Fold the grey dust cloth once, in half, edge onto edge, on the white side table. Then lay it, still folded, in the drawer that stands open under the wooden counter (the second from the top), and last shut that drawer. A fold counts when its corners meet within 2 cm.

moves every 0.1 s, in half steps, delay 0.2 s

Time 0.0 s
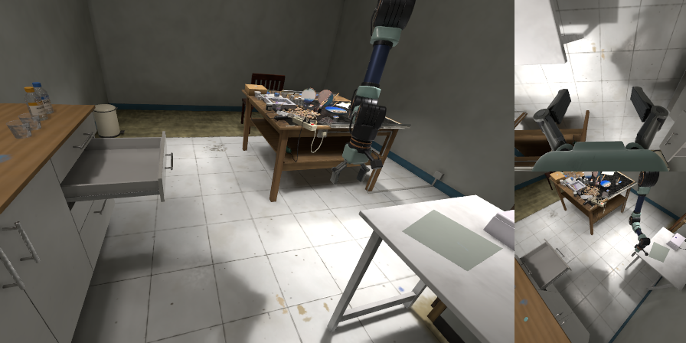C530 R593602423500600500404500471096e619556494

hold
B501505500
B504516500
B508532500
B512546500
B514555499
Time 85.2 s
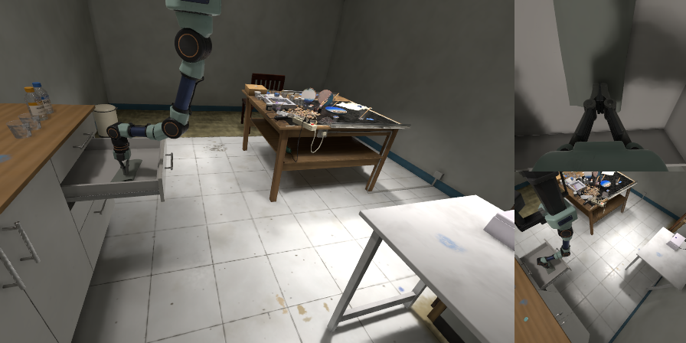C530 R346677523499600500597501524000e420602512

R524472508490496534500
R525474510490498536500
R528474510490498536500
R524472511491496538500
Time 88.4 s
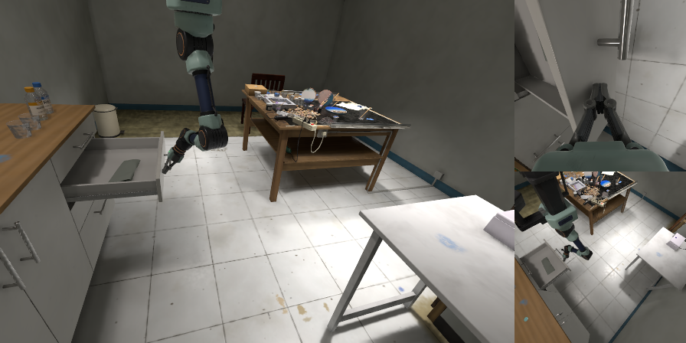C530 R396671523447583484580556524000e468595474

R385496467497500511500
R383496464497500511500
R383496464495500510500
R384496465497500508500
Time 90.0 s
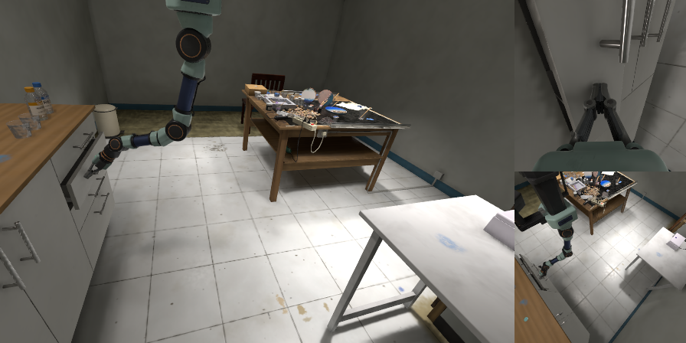C530 R311672497431570479567572520000e424603509

hold
hold
hold
hold
R503502500
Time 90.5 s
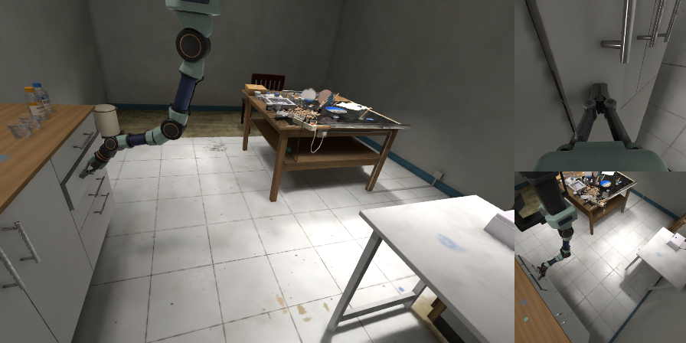C530 R308671497431570479567572520000e419602509

hold
hold
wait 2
R496500498
R492500497
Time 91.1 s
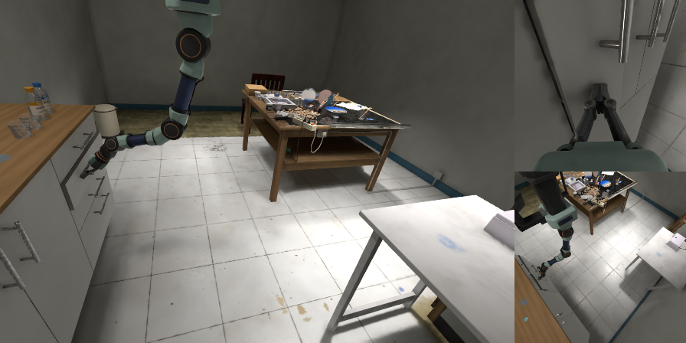C530 R309672497431570479567572520000e419602509

R487500495
R486500497
R485500495
R486500497
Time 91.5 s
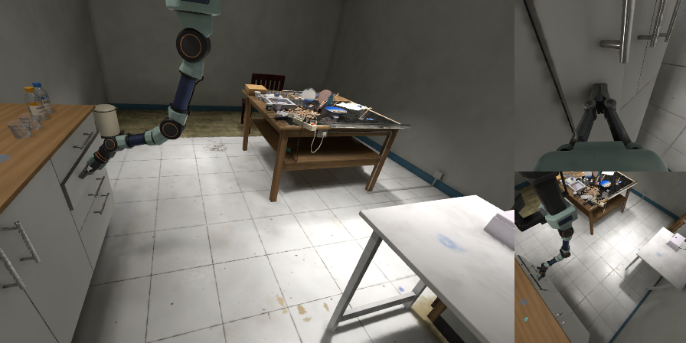C530 R307672496431570479567572520000e418602509

R489500497
R490500498
R489498497
R500500500
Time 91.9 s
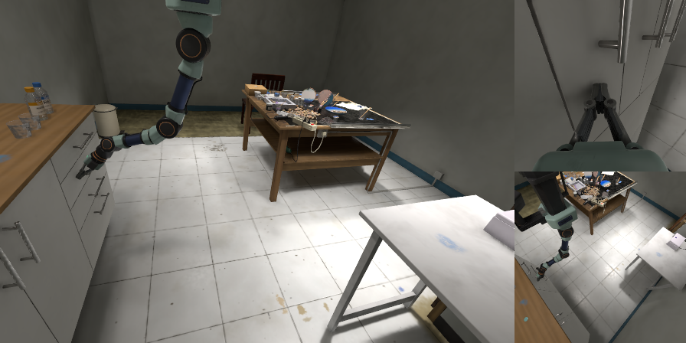C530 R304672495431570479567572520000e415601508

hold
hold
hold
hold
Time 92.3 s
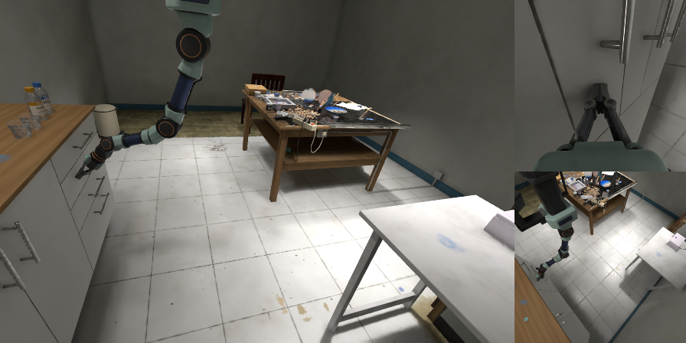C530 R304672495431570479567572520000e414600508

hold
R504498502
R524496508
R549494515500500500519
R570486520502500496500
R577474522503500494539
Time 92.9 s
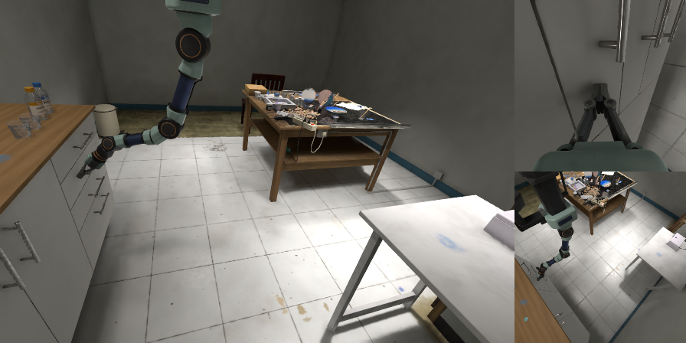C530 R307671496431570479567572520000e417601508

R580464525503500492500
R582464525503500492540
R584460526502500490531
R580464525502500490500
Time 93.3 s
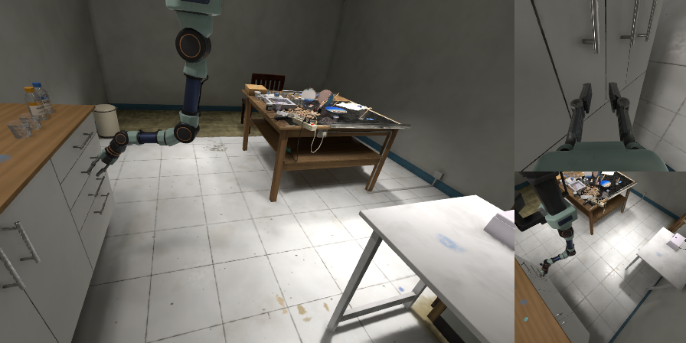C530 R323665501435573481570568521036e433605509

R550476516
hold
R499500499
hold
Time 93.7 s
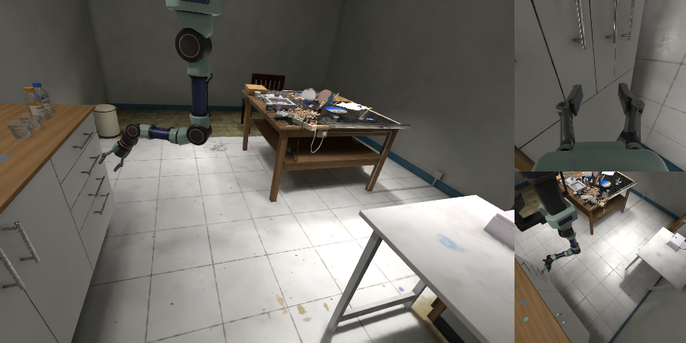C530 R337659505438576481573564522060e448606508

hold
hold
hold
hold
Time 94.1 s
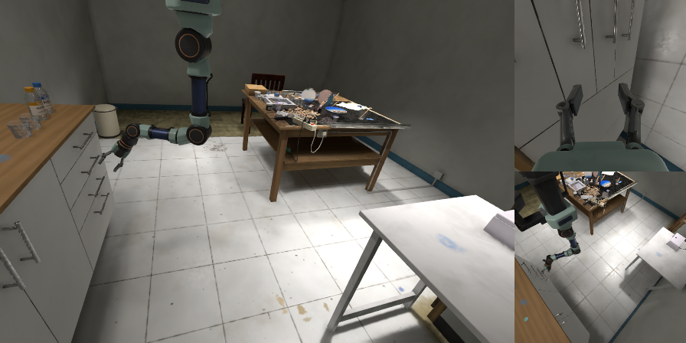C530 R336659505438577481573564522060e448606508

hold
hold
hold
hold
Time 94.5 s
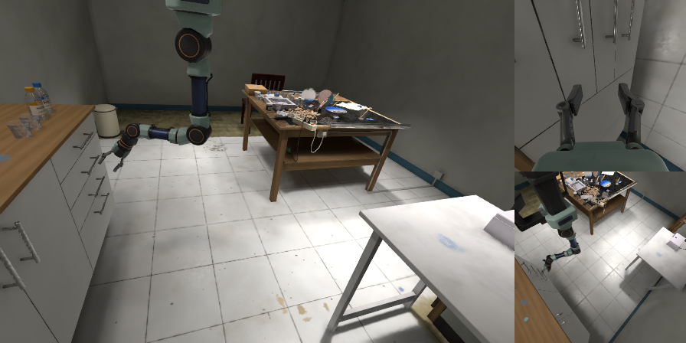C530 R336659505438577481573564522060e448606508

hold
hold
hold
hold
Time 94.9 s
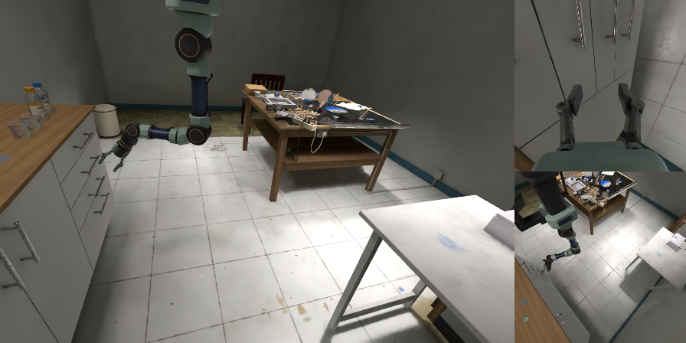C530 R336659505438577481573564522060e448606508

done
